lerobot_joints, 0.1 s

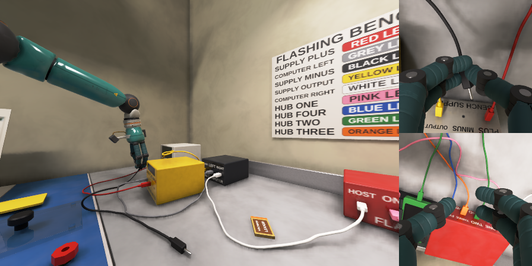R joints 118 74 -68 111 110 -99 -36, 447 -194 214, 0 0 -100, -21 98 0, 21, tips 0 -19 146, 12 19 147, -12 19 147. L joints 135 110 -127 93 -75 64 86, 456 551 67, 16 -2 -99, 12 99 0, 0, tips 0 8 144, 12 -1 143, -12 -11 147. Torso joints 408. Base. Head 36 0. Camera 172 53 190, 81 59 0, 59 -81 0
{"right_j1.pos": 118.4, "right_j2.pos": 74.4, "right_j3.pos": -68.1, "right_j4.pos": 110.9, "right_j5.pos": 110.4, "right_j6.pos": -99.5, "right_j7.pos": -36.4, "right_grip.pos": 17, "right_thumb_x.pos": 0.0, "right_thumb_y.pos": -19.3, "right_thumb_z.pos": 145.6, "right_index_x.pos": 11.5, "right_index_y.pos": 18.7, "right_index_z.pos": 146.6, "right_middle_x.pos": -11.5, "right_middle_y.pos": 18.8, "right_middle_z.pos": 146.8, "left_j1.pos": 134.8, "left_j2.pos": 109.9, "left_j3.pos": -127.4, "left_j4.pos": 93.2, "left_j5.pos": -74.8, "left_j6.pos": 63.9, "left_j7.pos": 85.9, "left_grip.pos": 0, "left_thumb_x.pos": 0.0, "left_thumb_y.pos": 8.0, "left_thumb_z.pos": 144.0, "left_index_x.pos": 11.5, "left_index_y.pos": -1.3, "left_index_z.pos": 143.5, "left_middle_x.pos": -11.5, "left_middle_y.pos": -10.8, "left_middle_z.pos": 147.0, "t1.pos": 408.2, "forward.pos": 0.0, "left.pos": 0.0, "turn_left.pos": 0.0, "pan.pos": 36.0, "tilt.pos": 0.0}

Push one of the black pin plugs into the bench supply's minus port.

{"right_j1.pos": 118.5, "right_j2.pos": 74.4, "right_j3.pos": -68.1, "right_j4.pos": 110.9, "right_j5.pos": 110.4, "right_j6.pos": -99.5, "right_j7.pos": -36.4, "right_grip.pos": 17, "right_thumb_x.pos": 0.0, "right_thumb_y.pos": -19.3, "right_thumb_z.pos": 145.6, "right_index_x.pos": 11.5, "right_index_y.pos": 18.4, "right_index_z.pos": 147.0, "right_middle_x.pos": -11.5, "right_middle_y.pos": 18.3, "right_middle_z.pos": 146.9, "left_j1.pos": 132.6, "left_j2.pos": 106.8, "left_j3.pos": -128.2, "left_j4.pos": 91.6, "left_j5.pos": -73.5, "left_j6.pos": 63.6, "left_j7.pos": 87.6, "left_grip.pos": 0, "left_thumb_x.pos": 0.0, "left_thumb_y.pos": -4.7, "left_thumb_z.pos": 137.8, "left_index_x.pos": 11.5, "left_index_y.pos": -2.3, "left_index_z.pos": 143.5, "left_middle_x.pos": -11.5, "left_middle_y.pos": 7.2, "left_middle_z.pos": 138.0, "t1.pos": 408.1, "forward.pos": -0.1, "left.pos": 0.0, "turn_left.pos": 0.0, "pan.pos": 35.9, "tilt.pos": 0.0}
